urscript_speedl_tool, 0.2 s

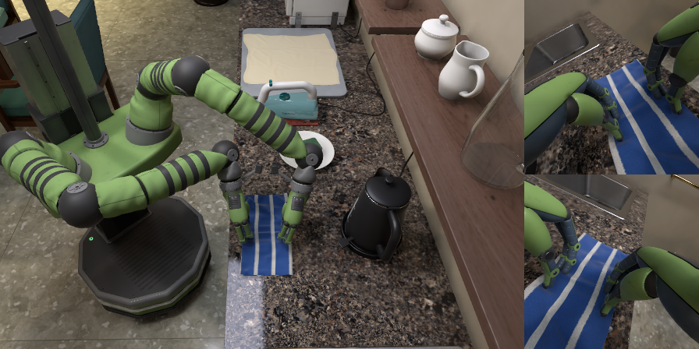R -36 974 627, 18 98 6, 3 5 -100, 20, tips 14 22 146, 23 57 144, 6 58 143. L 71 975 624, -17 98 7, 8 -6 100, 19, tips 15 -23 147, 23 -56 144, 6 -58 143. Camera 991, 1 76 65, 100 -1 0

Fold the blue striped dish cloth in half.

speedl(in_tool([0.003, -0.010, 0.001, 0.00, 0.00, 0.00]), a=5) # right
rq_move(186) # right
set_thumb([0.001, -0.015, 0.000]) # right
set_index([0.000, 0.012, 0.000]) # right
set_middle([-0.001, 0.018, 0.000]) # right
speedl(in_tool([0.000, 0.011, 0.001, 0.00, 0.00, 0.00]), a=5) # left
rq_move(192) # left
set_thumb([0.001, 0.018, -0.004]) # left
set_index([0.000, -0.007, 0.000]) # left
set_middle([-0.001, -0.017, -0.006]) # left
